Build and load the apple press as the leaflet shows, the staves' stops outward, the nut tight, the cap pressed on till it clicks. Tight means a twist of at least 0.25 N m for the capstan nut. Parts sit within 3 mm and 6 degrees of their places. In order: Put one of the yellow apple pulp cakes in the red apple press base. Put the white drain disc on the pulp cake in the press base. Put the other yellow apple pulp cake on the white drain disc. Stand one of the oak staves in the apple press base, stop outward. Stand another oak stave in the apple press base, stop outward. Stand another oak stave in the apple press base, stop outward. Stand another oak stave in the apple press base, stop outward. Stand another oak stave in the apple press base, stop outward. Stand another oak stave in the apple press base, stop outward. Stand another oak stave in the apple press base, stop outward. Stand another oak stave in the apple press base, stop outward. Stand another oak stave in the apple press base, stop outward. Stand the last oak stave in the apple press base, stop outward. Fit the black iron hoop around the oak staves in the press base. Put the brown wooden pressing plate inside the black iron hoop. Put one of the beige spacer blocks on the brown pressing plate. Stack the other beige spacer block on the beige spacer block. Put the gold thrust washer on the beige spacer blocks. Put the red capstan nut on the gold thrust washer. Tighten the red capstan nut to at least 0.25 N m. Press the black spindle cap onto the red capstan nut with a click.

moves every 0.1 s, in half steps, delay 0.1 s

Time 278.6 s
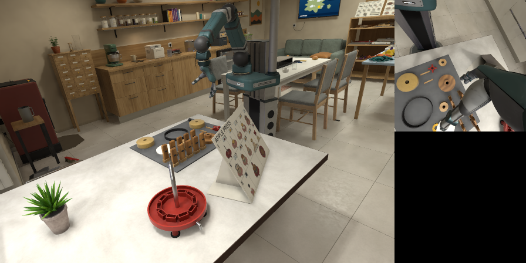C524 R499580563447580527577559476096t515488623i521606624m504606625e545490624

B499500505
B497500514
B495500525
B493500535
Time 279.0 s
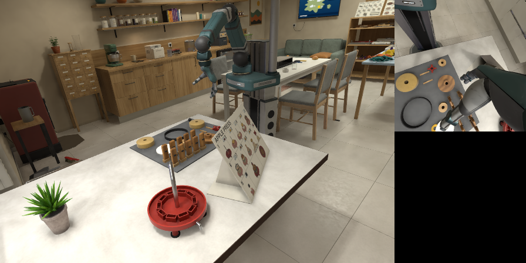C524 R501580562447581527578559478096t515488623i521606624m504606625e546490623

B491500545
R501500499 B490499553
B489499561
R503500500 B487499568
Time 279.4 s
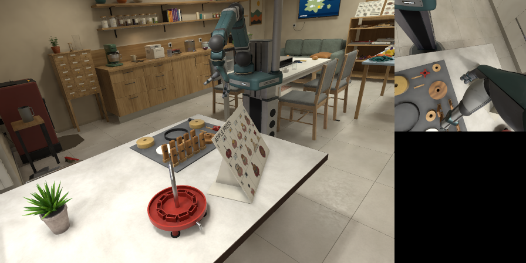C524 R522580553444580518580559489096t515488623i521606624m504606625e559490620

B485499572
B484499577
B484499581
B484499583
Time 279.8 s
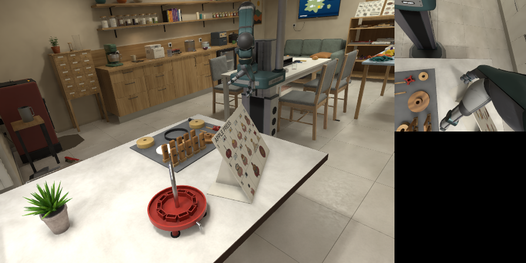C524 R550580546441580508581559504096t515488623i521606624m504606625e572490619

B484499582
B484499582
B484499580
B485499576
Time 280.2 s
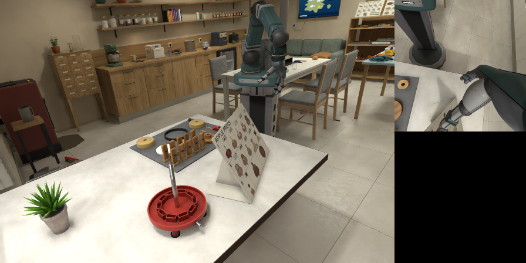C524 R592580546441580491577559526096t515488623i521606624m504606625e596490623

B486499571
B487499565
B489499558
B490499550
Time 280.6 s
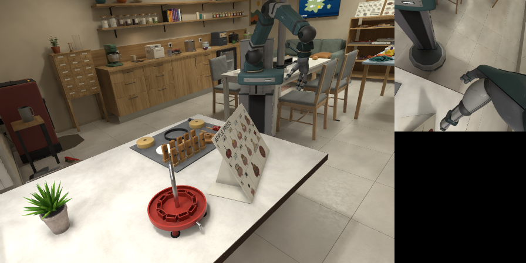C524 R619580552444580481571559540096t515488623i521606624m504606625e607490627

B492499541
B494499531
R496500499 B496500521
B497500511
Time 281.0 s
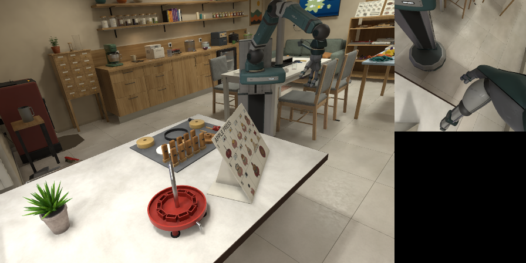C524 R637580560447580474565559548096t515488623i521606624m504606625e616490632

B503500506
B513500510
R498500496 B526500521
R500502494 B538501532
